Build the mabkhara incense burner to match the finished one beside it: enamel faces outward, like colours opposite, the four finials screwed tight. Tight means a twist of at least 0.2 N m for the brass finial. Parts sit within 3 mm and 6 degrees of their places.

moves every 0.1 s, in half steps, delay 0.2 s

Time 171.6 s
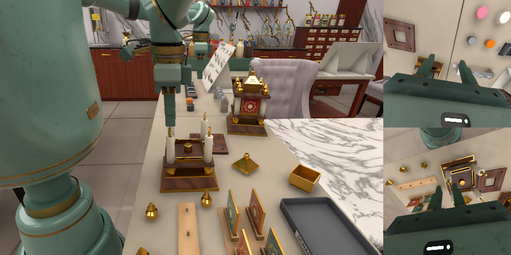C526 R490548355500600500500500600025e503467287 L509549464500600500500500600059e441487487

R524504460500534500500
R521504464500534500500
R521504464498534499500
R522504462498534499500
R524502460500534500500
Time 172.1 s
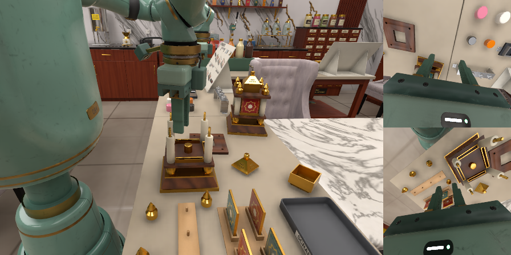C526 R497549345500600500532500595025e501468276 L509549464500600500500500600059e441487487

R523502458500534500500
R523508458500534500500
R523514458500532500500
R526520457500532500500
R528522456500534500500
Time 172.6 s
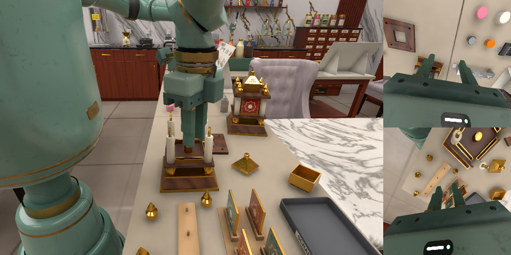C526 R503550333500600500561500579025e498470264 L509549464500600500500500600059e441487487

R527524458498534499500
R526524457498534499500
R526524457500534500500
R524528456500534500500
R525528454500534500500
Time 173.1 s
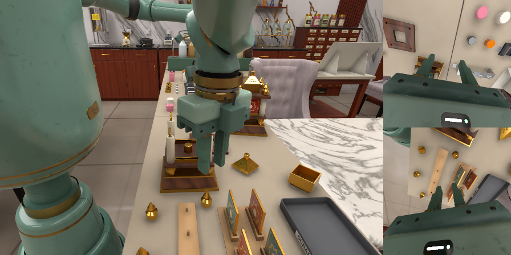C526 R511557321500600500583500555025e494475256 L509549464500600500500500600059e441487487

R527526455500532500500
R527522458499532497500
R525522459499534497500
R523526458500534500500
R521530461500532500500
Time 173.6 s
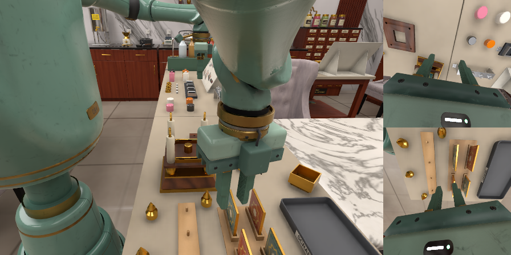C526 R518564309500600500597500526025e489480249 L509549464500600500500500600059e441487487

R515536477500520500500
R509540489500508500500
R504532498
R500520500
hold
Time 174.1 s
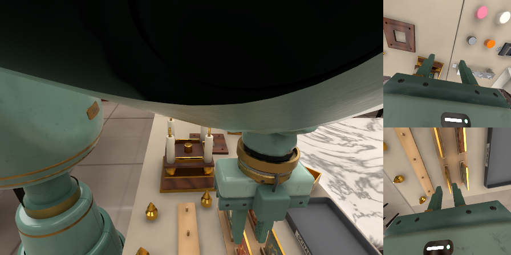C526 R523574302499600500600501506025e488486249 L509549464500600500500500600059e441487487

R500502500
hold
hold
R501502498
R504508498
R503516499
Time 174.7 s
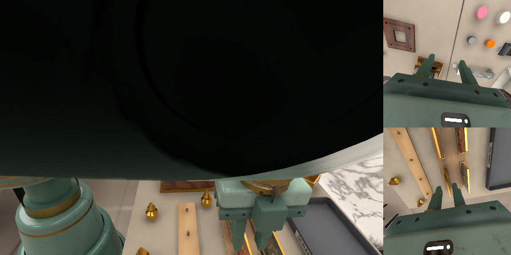C526 R523576302500600500600500506025e488487249 L509549464500600500500500600059e441487487

R502522501
R503524499
R503522499
R499514502
R499506502
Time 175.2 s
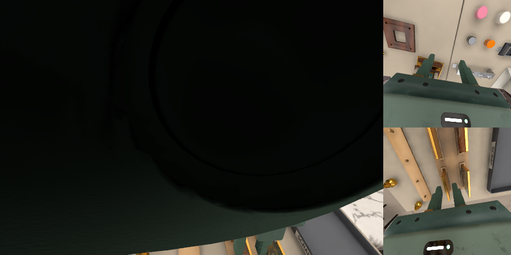C526 R524582302499600500600500506025e489490251 L509549464500600500500500600059e441487487

R499502502
hold
hold
hold
R500500500500500500494
hold
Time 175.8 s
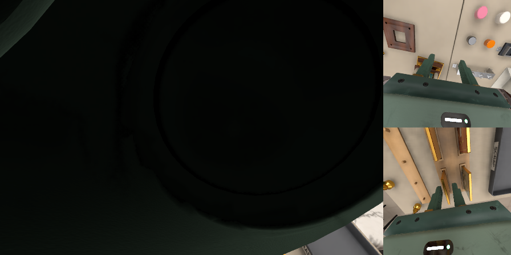C526 R524583303500600500600500506025e489491251 L509549464500600500500500600059e441487487

R498500499500500500494
hold
R498498499500500500496
R500498500
R500500500500500500497
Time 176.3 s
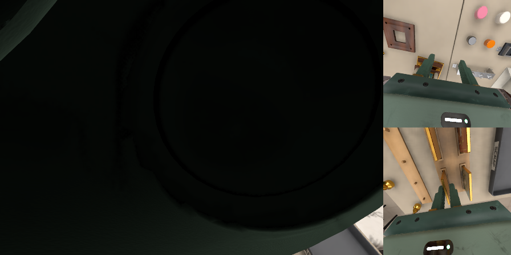C526 R524583302500600500600500506008e489491251 L509549464500600500500500600059e441487487

hold
hold
hold
R500500500499500497497
hold
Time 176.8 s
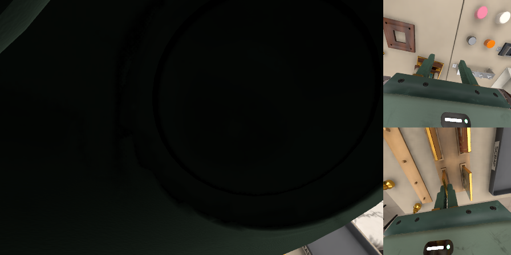C526 R524583302499600500600501506005e489491251 L509549464500600500500500600059e441487487

R502500501500500500500
R502500501500500500504
hold
hold
hold
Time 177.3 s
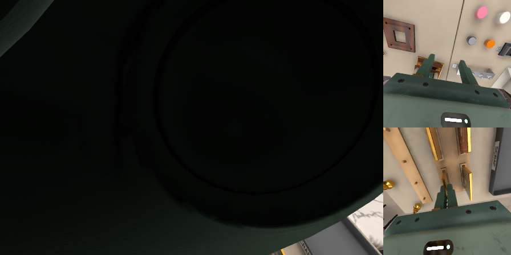C526 R524583302500600500600500506004e489491251 L509549464500600500500500600059e441487487

hold
R502490501
R503476499
R503458499
R504444498
R498430499
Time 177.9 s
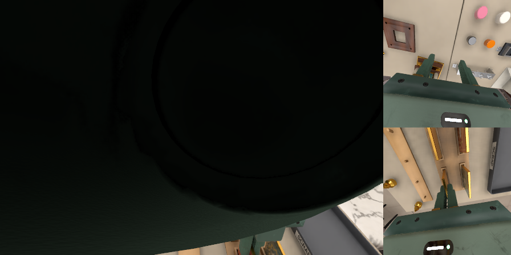C526 R524578303500600500600500506004e489488250 L509549464500600500500500600059e441487487

R496422502
R493432510499490502500
R488448518499478502500
R484462528500472500500
R483472534500468500500
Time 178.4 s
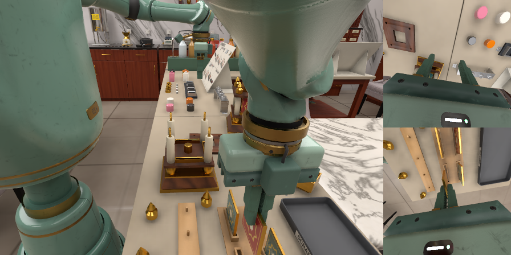C526 R523560305500600500599500514004e488478247 L509549464500600500500500600059e441487487

R483476537500466500500
R484476540502466501500
R482476538502466501500
R481476536500466500500
R483476534500466500500
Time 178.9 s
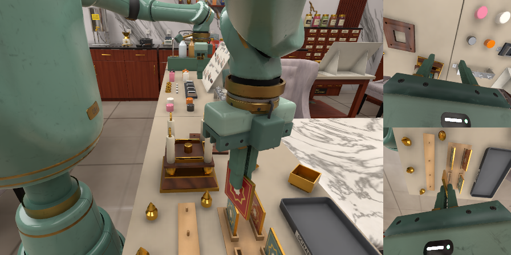C526 R518553315500600500589500545004e491473252 L509549464500600500500500600059e441487487

R484476535500466500500
R485476533500466500500
R483474534499466502500
R480476535499466502500
R481480536500466500500
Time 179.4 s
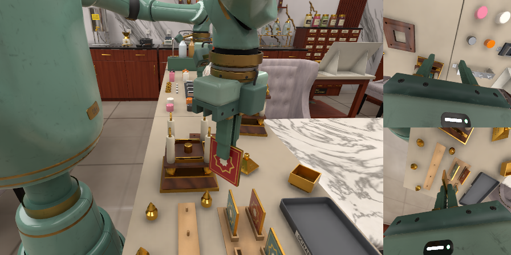C526 R514547324500600500569500572004e495468258 L509549464500600500500500600059e441487487

R480480537500466500500
R480478537500466500500
R480478537502466501500
R480478537502466501500
R480482542500466500500
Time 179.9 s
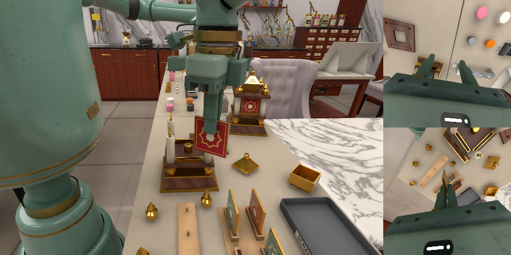C526 R508541335500600500542500591004e498464266 L509549464500600500500500600059e441487487

R479488546500466500500
R479496558500466500500
R479500565500466500500
R477504564501466498500
R479506558503468499500
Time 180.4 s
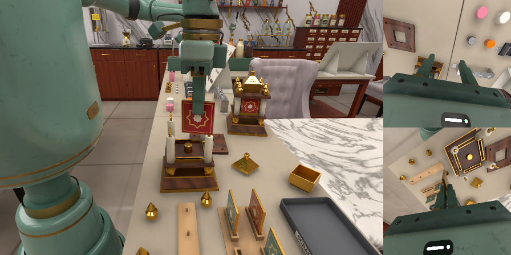C526 R503539349500600499510501600004e501462281 L509549464500600500500500600059e441487487

R485520538502480501500
R493532514500492500500
R496530502
R498520499
R498510499
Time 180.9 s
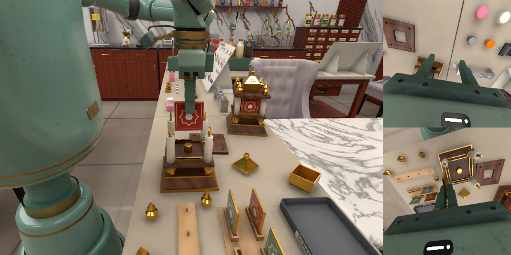C526 R500545358500600500493500600004e503465290 L509549464500600500500500600059e441487487

R498502499
hold
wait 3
R502502501
R502508504
R501516506
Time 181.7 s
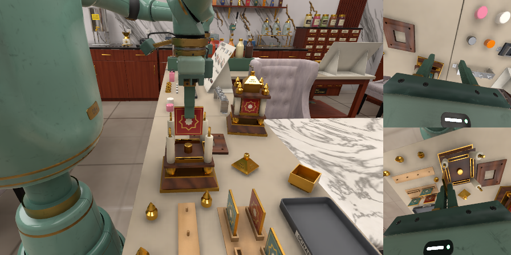C526 R500546358500600500494500600004e503466290 L509549464500600500500500600059e441487487

R501522506
R501530503
R500534500
R499536497
R498536499
